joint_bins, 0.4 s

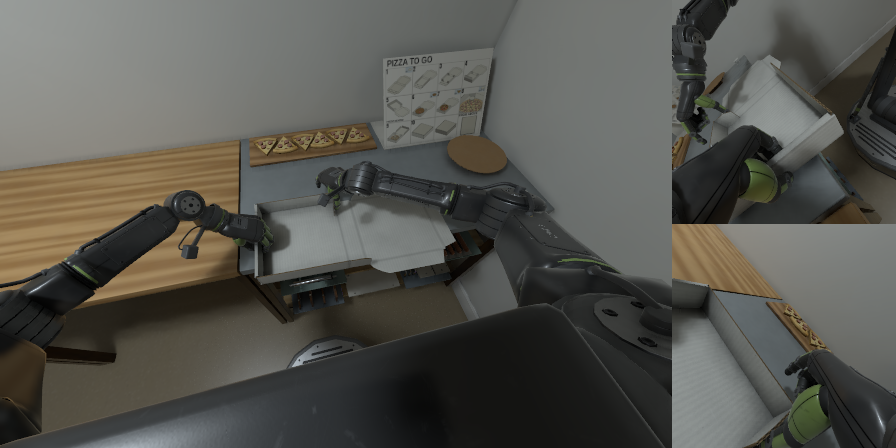R joints 55 35 -76 89 30 -44 44, 575 -100 859, 16 6 -99, 90 40 17, 58, tips 14 -3 124, 15 96 125, 6 44 74, -10 40 66, -21 39 59. L joints 53 42 -71 87 96 -62 -64, 442 134 837, 0 1 -100, 10 99 1, 4, tips 15 -44 123, 20 -63 124, 5 -62 124, -13 -61 121, -27 -63 109. Torso joints 477. Base. Head -13 56. Camera 91 -17 1432, 54 -12 -83, -22 -97 0

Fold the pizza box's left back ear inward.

136 106 123 106 128 127 130 153 129 128 128 128 128 128 128 128 128 128 128 128 128 128 128 128 128 128 128 128 128 128 0 129 127 128 128 128 128 127 128 128 128 128 128 128 128 128 128 128 128 128 128 128
